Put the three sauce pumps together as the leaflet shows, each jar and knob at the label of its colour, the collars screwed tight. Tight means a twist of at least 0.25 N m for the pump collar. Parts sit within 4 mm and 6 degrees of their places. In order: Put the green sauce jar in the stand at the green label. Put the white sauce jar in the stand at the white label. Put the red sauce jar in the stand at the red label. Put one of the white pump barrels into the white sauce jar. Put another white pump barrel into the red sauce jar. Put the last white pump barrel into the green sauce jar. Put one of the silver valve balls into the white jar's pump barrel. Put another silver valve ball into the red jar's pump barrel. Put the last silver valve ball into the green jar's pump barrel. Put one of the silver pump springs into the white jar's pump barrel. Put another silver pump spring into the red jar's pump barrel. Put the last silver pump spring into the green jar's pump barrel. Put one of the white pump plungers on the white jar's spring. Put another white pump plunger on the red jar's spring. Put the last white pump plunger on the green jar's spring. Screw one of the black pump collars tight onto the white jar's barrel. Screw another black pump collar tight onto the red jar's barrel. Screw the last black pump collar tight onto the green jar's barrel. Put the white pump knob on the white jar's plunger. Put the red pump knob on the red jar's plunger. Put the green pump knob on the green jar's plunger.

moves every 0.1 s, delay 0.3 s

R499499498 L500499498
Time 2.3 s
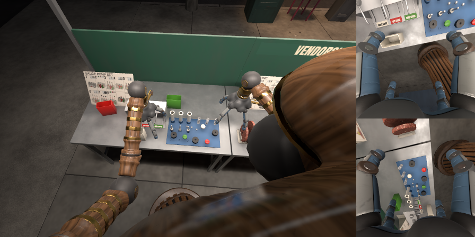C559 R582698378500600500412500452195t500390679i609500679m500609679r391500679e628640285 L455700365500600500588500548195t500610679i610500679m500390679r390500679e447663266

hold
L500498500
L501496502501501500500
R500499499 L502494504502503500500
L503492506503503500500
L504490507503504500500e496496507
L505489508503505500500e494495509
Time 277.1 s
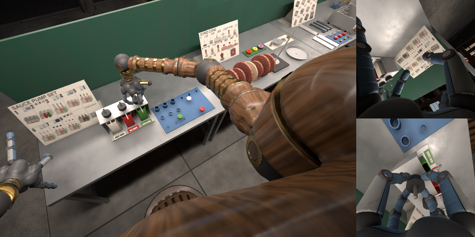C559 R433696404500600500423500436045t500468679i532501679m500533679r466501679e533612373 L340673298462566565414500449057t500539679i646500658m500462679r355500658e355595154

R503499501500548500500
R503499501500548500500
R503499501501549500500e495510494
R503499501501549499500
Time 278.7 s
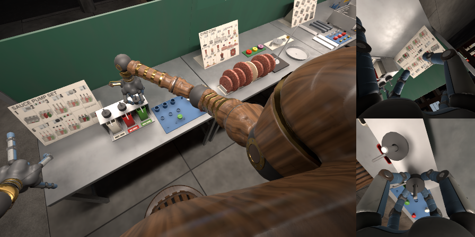C559 R433696404500600500569501573045t500466680i532500679m500532679r467499679e527634358 L341674298462566565414500449057t500539679i646500658m500462679r355500658e355595154

R503499499501525499500t500502499i498500499m500498499r503500499
Rt500499500i501500500m501501500r500501500
Rt500499500i502500500m501502500r499501500
R502500500500493499500t500499500i502501500m500502500r498501500
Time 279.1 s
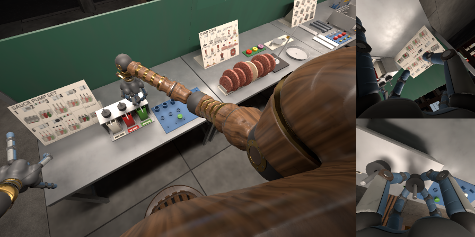C559 R433696405499600499600501506045t500466680i532500679m499531679r467498680e524639353 L341673298462566565414500449057t500539679i646500658m500462679r355500658e355595154

R502500500500473500500t500499500i502501500m500503500
R501499499500455500500t500495499i506500500m500507500r494501499e504489511
R501499499500450500500t500494498i506500499m500507500
R501499499500450500500t500496498e504486513
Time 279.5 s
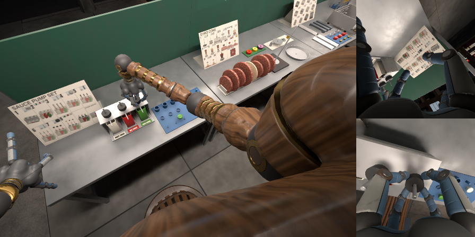C559 R433696405500600500600500503050t500463680i534499680m500533679r465499680e524639353 L340673298462566565414500449057t500539679i646500658m500462679r355500658e354595154

R501499499499449500500t500500499
R501498500499449500500
R502499499499450501500r500501500e504486512
R502499499500450501500
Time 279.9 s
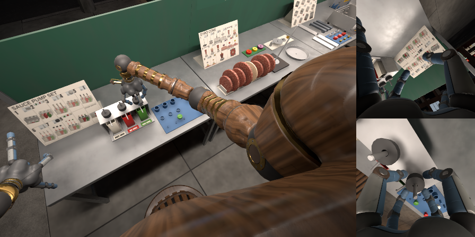C559 R433697404501600501572499570063t500457679i540500679m500540679r459499679e527634358 L340673298462566565414500449057t500539679i646500658m500462679r355500658e354595154

R502498500500451500500
R501499499499452500500e502480514
R501499499499452500500
R502498500500452500500e501484511
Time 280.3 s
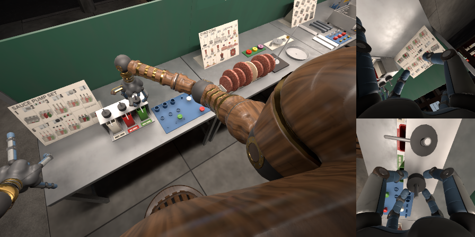C559 R433696404500600501500499600062t500459678i541500679m500541679r459500679e530629363 L340674298462566565414500449057t500539679i646500658m500462679r355500658e355595154

R502499500499452500500
R502499500499452500500
R501499500500452501500e499486508
R501499499500452501500
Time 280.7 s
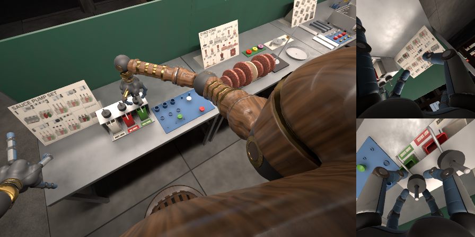C559 R433696404500600501432500573062t500459678i541500679m500541679r459500679e532621368 L340673298462566565414500449057t500539679i646500658m500462679r355500658e354595154

R501498500500452500500
R501499499499452500500e496487506
R501499499499452500500
R502499499500452500500
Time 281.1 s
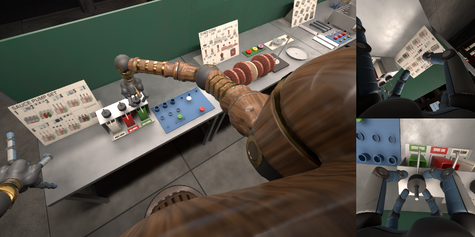C559 R433696404500600500400500506062t500459678i541500679m500541679r459500679e533616371 L340673298462566565414500449057t500539679i646500658m500462679r355500658e354595154

R501498500500452500500e497487505
R502499500500453500500
R501498500500454500500
R501499499500454501500e496490504
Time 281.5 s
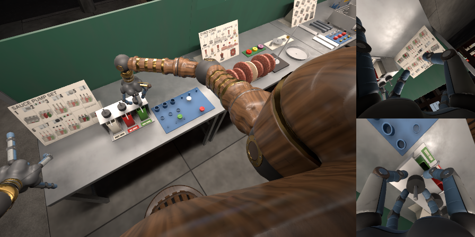C559 R433696404500600500423500436062t500459678i541500679m500541679r459500679e532611374 L340673298462566565414500449057t500539679i646500658m500462679r355500658e354595154

R502499499500454501500
R502499500500454500500
R502499499500454500500e495491503
R501498499500455500500i499500500m500498500r502500500
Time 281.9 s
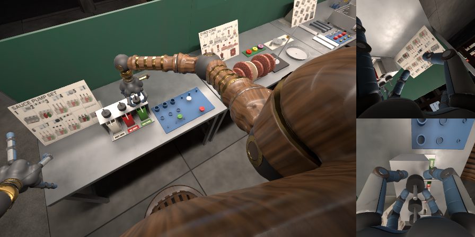C559 R433696404500600500486500401062t500459678i541500679m500541679r459500679e532606376 L340673298462566565414500449057t500539679i646500658m500462679r355500658e354595154

R501499499500455500500t500504500i495500500m500495500r505500500e492479506
R501500500500454500500m500495500r505500500e490470508
R502498501500463500500t500504500i495500500m500494500r506500500e491476506
R502498500499482501500t500504500i495500500m500494500r506500500
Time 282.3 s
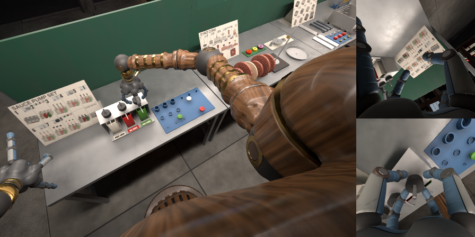C559 R433696404500600500555500416062t500459678i541500679m500540679r459500679e532602377 L340673298462566565414500449057t500539679i646500658m500462679r355500658e354595154

Rt500504500i495500500m500494500r506500500
Rt500504500i495500500m500494499r501500499
Rt500500501i499500500m500498499r503500499
R502500500500509500500t500504498i494500497m500493497r509500496e498510497
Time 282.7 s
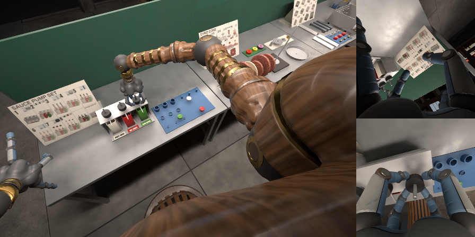C559 R433696404500600500589500455050t500464678i535500679m500534679r465500679e530592380 L340673298462566565414500449057t500539679i646500658m500462679r355500658e355595154

R501500499500528500500t500508496i489500495m500488495r515500494e502531491
R502499500500542500500t500511495i486500493m500484493r518499492e503538488
R502499500500546500500
R502499500501547500500t500509496i487501494
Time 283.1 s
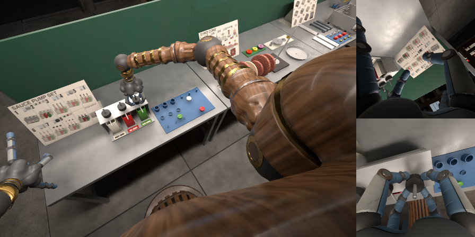C559 R433696404500600500588500453048t500464680i533500679m500532679r465501680e530594380 L340673298462566565414500449057t500539679i646500658m500462679r355500658e354595154

R502499500501547499500r517499493
R502499500500546499500e496508496
R502499501500546500500
R502499501501547500500
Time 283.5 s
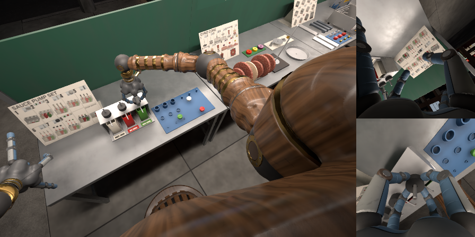C559 R433696404500600500535500406045t500466678i531500678m500531679r467501679e533606376 L340674298462566565414500449057t500539679i646500658m500462679r355500658e354595154

R503499501501548500500e496508496
R503499501500548500500
R503499501500548499500
R503499501500549499500e494510494
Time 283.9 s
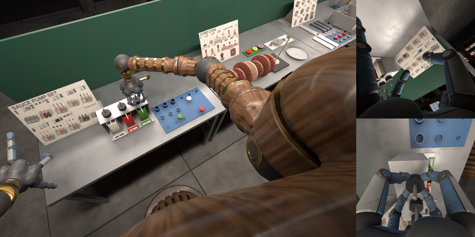C559 R433696404500600500464500407045t500466678i532500678m500531679r467501679e533611374 L340673298462566565414500449057t500539679i646500658m500462679r355500658e355595154

R503499501500549499500
R503499501501548499500
R504499500501548499500m498484492r516497493e496509494
R504499500500548500500e496508495
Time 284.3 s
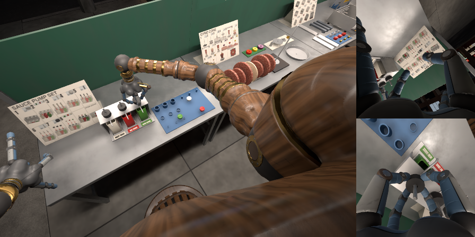C559 R433696404500600499410499457045t500467678i532501678m500532679r467502679e533615371 L340673298462566565414500449057t500539679i646500658m500462679r355500658e355595154

R504499500500548500500
R504499500500548499500
R504499500500548499500
R504499500500548500500i485500494m497484493e495509493
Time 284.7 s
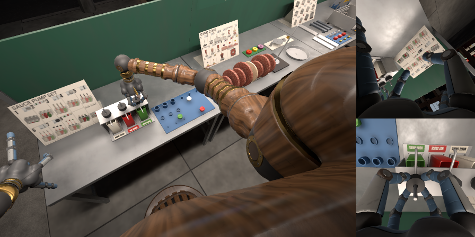C559 R433697404499600500405500531045t500467678i532501678m501532679r468502679e532621368 L341673298462566565414500449057t500539679i646500658m500462679r355500658e355595154

R504499499500548500500
R503499499500548499500
R503499499500549499500m496484493r514497494
R503499499501550499500e492510490
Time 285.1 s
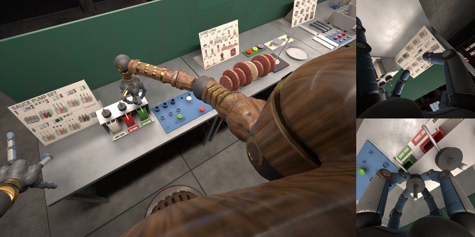C559 R433697404499600500452500588045t500467678i533500678m501532679r468501679e531626364 L341673298462566565414500449057t500539679i646500658m500462679r355500658e355595154

R503499498501551499500
R503499498500551500500e492509490
R503499498500550500500
R502499498500550500500
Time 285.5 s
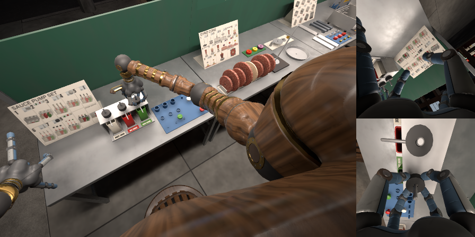C559 R433697405500600500526500597045t500466678i533499679m501531678r468500679e528632360 L341673298462566565414500449057t500539679i646500658m500462679r355500658e355595154

R502499498500550499500e489508491
R502499499500549499500i487502494m497488494r513500494
R501499499501535500500t500504499i494501498m499495498r506500498
R501498499501514500500t500499500i501500500m501500500r501500500
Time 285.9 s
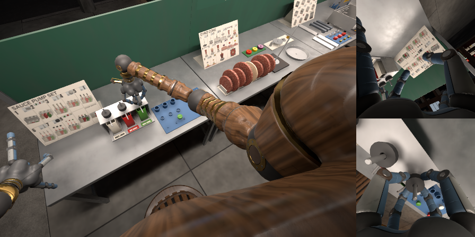C559 R433697404500600500582501557045t500465678i532499678m500530678r468500679e525638354 L341674298462566565414500449057t500539679i646500658m500462679r355500658e355595154

R502498499i502500500m501501500r500501500
R502499499t500499500i502500500m501502500r499500500
R501499499500484499500t500499500i502500500m500502500r498500500
R501499499500462500500t500497499i504500500m500504500r497500499e503488511
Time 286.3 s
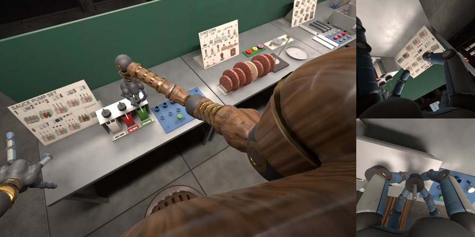C559 R433697405500600500600500499047t500464679i533499679m500531679r466499680e523640351 L340673298462566565414500449057t500539679i646500658m500462679r355500658e355595154

R501499500500451500500t500494499i506500500m500508500r494501499
R502499500500449500500t500496500e506487514
R501499499500450501500t500499501
R502498500499450501500
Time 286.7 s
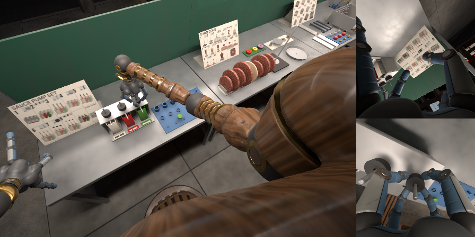C559 R433697404500600500596500527051t500462679i536499679m500533679r464499679e524639353 L340673298462566565414500449057t500539679i646500658m500462679r355500658e355595154

R501498500499450500500m500501500e503485512
R501499499500450500500i500501500
R501499500500450500500e503485512
R501500499499451500500
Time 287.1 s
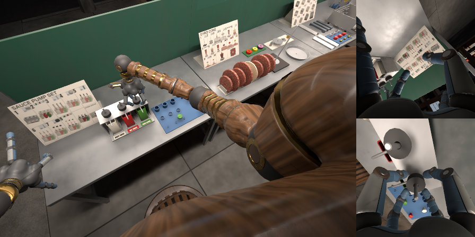C559 R433696404500600500548500588062t500459679i541499679m500540679r460500679e527634358 L340673298462566565414500449057t500539679i646500658m500462679r355500658e354595154

R502499500499452500500e502483512
R502499500499452500500e503479514
R502498500499452501500
R502499499499452501500
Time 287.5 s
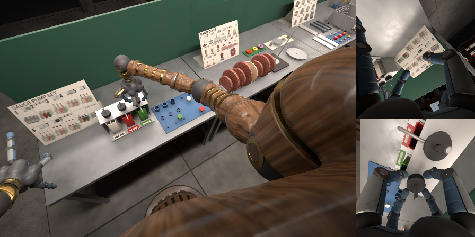C559 R433697404500600501472500596062t500459679i541500679m500540679r459500679e529628363 L340673298462566565414500449057t500539679i646500658m500462679r355500658e354595154

R501499499500452500500e499486508
R501499499500452500500
R501498500500452500500
R502499500500452500500e498486507
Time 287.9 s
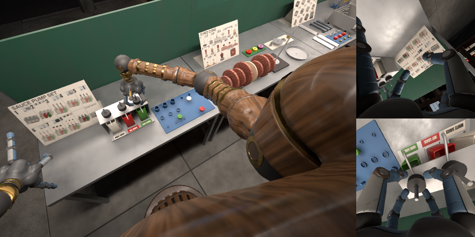C559 R433697404500600500419500559062t500459679i541500679m500540679r459500679e532621368 L340673298462566565414500449057t500539679i646500658m500462679r355500658e354595154

R502499500500452500500
R501499499499453500500
R501499499499453500500e497488505
R501499499500452500500
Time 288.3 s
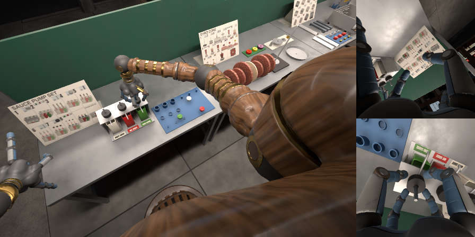C559 R433697404500600500401500487062t500459679i541500679m500540679r459500679e532615371 L340673298462566565414500449057t500539679i646500658m500462679r355500658e354595154

R502498500500452501500
R502499499500452500500e497488505
R502499499500453500500
R501498499500454500500
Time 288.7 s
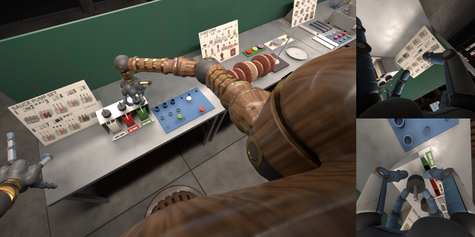C559 R433697404501600500444500417062t500459679i541500679m500540679r459500679e532610374 L340674298462566565414500449057t500539679i646500658m500462679r355500658e354595154

R501498500500454500500
R501499500499454500500e496491502
R502500499499454500500t500505500i496500500m500496500r504500500e495483505
R501499500500454501500t500506500i495500500m500495500r505500500e492467510
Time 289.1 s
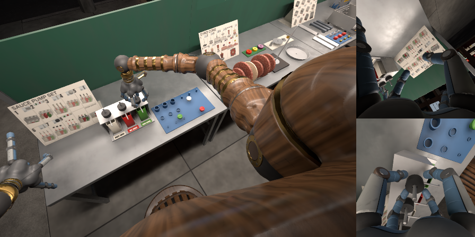C559 R433697404500600500514500401062t500459679i541500679m500540679r459500679e532606376 L340673298462566565414500449057t500539679i646500658m500462679r355500658e354595154

R502499500500458501500t500506500e490463510
R502498500500475500500t500506500i495500500m500495500r505500500
R502498499500492500500t500501499i495500500m500495500r505500500
Rt500500499i495500500m500495500r505500500
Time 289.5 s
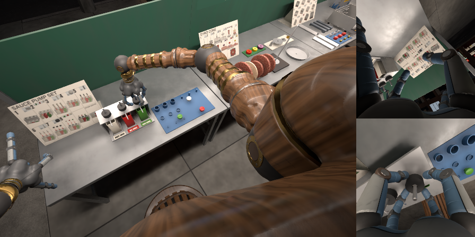C559 R433697404501600500570499429058t500461679i539500679m500539679r461500679e530597379 L340673298462566565414500449057t500539679i646500658m500462679r355500658e354595154

Ri495500500m500495500r501500500
Ri499500500m500498500
Rt500505498i494500497m500495498r507501497
R501500499500511500500t500509496i489500494m500490495r514501494e499512496
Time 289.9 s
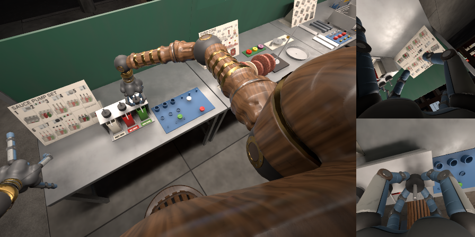C559 R433697404500600500589500455048t500464679i533500679m500533679r466500679e529591380 L340673298462566565414500449057t500539679i646500658m500462679r355500658e355595154

R501499499500530500500t500511495i486500493m500487493r517501492e502524493
R501499500500543501500t500510496i486501494m499488494r515500494e503529492
R502499500500547501500
R502498500500547500500r514499494
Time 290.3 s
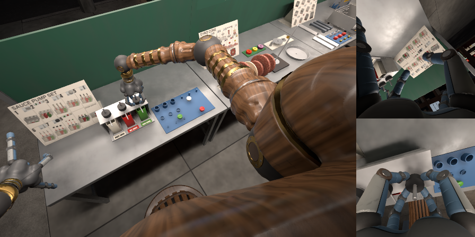C559 R433697404501600500586500448046t500465679i532500679m501531679r467500679e530593380 L340673298462566565414500449057t500539679i646500658m500462679r355500658e355595154

R501499501500547500500
R501499501501547500500e496506497
R502498501501546500500
R502498501500546500500
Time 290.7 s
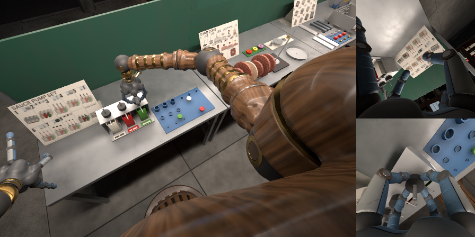C559 R433697404500600499541500409045t500466678i531500678m500531678r467500679e532603377 L340673298462566565414500449057t500539679i646500658m500462679r355500658e354595153

R502498501500547500500
R503498501500547500500e497509496
R503498501500547500500t500507497m499486494r515497494
R503499501501547499500e495507496
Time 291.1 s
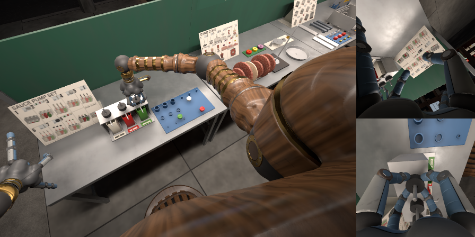C559 R433697404500600499461499408045t500467678i531501678m500532678r467501679e532607375 L340673298462566565414500449057t500539679i646500658m500462679r355500658e355595154

R503499500501547499500
R503499500500546500500
R504499501500546500500e496510495
R504499500500547499500e496508495
